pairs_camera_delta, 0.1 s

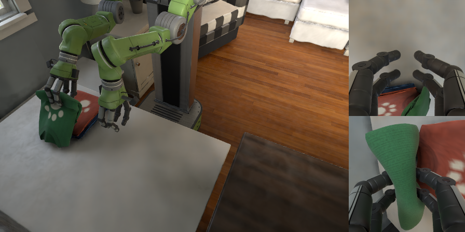R -425 -52 824, -28 95 16, 30 -7 95, 5, tips 18 -13 146, 18 8 144, -18 10 145, -18 -10 145. L -201 25 766, -9 78 62, -44 53 -72, 20, tips 19 18 146, 18 -18 147, -18 -19 147, -18 18 146. Base. Camera 1490, 0 -65 -76

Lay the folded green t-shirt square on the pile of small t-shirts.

R: position x=+6 y=-3 z=+15 rotation rx=-2.0 ry=-0.7 rz=+0.6 grip=-5 thumb thumb_x=+0 thumb_y=+15 thumb_z=-7 index index_x=+0 index_y=-19 index_z=-10 middle middle_x=+0 middle_y=-21 middle_z=-11 ring ring_x=+0 ring_y=+21 ring_z=-11 | L: grip=+1 thumb thumb_x=+0 thumb_y=-1 thumb_z=+0 index index_x=+0 index_y=+0 index_z=+0 middle middle_x=+0 middle_y=+0 middle_z=+0 ring ring_x=+0 ring_y=-1 ring_z=+0 | base forward=+0 left=+0 turn_left=+0.0
